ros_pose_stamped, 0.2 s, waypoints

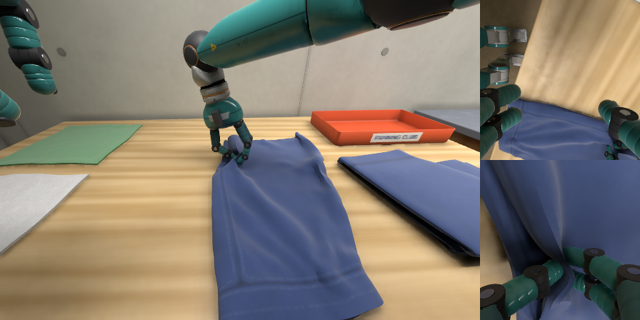R 560 -154 29, -13 -23 -96, -47 -84 26, 0, tips 0 -5 142, 12 9 145, -12 10 145. L 375 76 242, 0 0 -100, 100 5 0, 69, tips 0 44 146, 12 -43 147, -12 -42 146. Base. Head -20 32. Camera 192 -30 265, 80 -29 -53, -34 -94 0
right_pose: {position: {x: 0.5602, y: -0.1543, z: 0.0289}, orientation: {x: 0.959, y: -0.250, z: -0.033, w: 0.129}}
right_gripper: {position: 0.0000}
right_thumb: {thumb_x: 0.0000, thumb_y: -0.0053, thumb_z: 0.1421}
right_index: {index_x: 0.0115, index_y: 0.0091, index_z: 0.1448}
right_middle: {middle_x: -0.0115, middle_y: 0.0097, middle_z: 0.1450}
left_pose: {position: {x: 0.3753, y: 0.0763, z: 0.2421}, orientation: {x: -0.689, y: -0.725, z: 0.001, w: 0.000}}
left_gripper: {position: 0.0693}
left_thumb: {thumb_x: 0.0000, thumb_y: 0.0438, thumb_z: 0.1456}
left_index: {index_x: 0.0115, index_y: -0.0428, index_z: 0.1466}
left_middle: {middle_x: -0.0115, middle_y: -0.0423, middle_z: 0.1464}
base: {forward: 0.0000, left: 0.0000, turn_left: 0.000}
head: {pan: -0.348, tilt: 0.559}

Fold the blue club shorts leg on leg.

right_pose: {position: {x: 0.5603, y: -0.1552, z: 0.0288}, orientation: {x: 0.959, y: -0.250, z: -0.032, w: 0.130}}
right_thumb: {thumb_x: 0.0000, thumb_y: 0.0087, thumb_z: 0.1341}
right_index: {index_x: 0.0115, index_y: -0.0039, index_z: 0.1388}
right_middle: {middle_x: -0.0115, middle_y: -0.0033, middle_z: 0.1390}
left_pose: {position: {x: 0.3752, y: 0.0761, z: 0.2422}, orientation: {x: -0.689, y: -0.725, z: 0.001, w: 0.000}}
left_gripper: {position: 0.0698}
left_thumb: {thumb_x: 0.0000, thumb_y: 0.0437, thumb_z: 0.1454}
left_index: {index_x: 0.0115, index_y: -0.0426, index_z: 0.1465}
left_middle: {middle_x: -0.0115, middle_y: -0.0427, middle_z: 0.1464}
base: {forward: -0.0001, left: -0.0002, turn_left: 0.000}
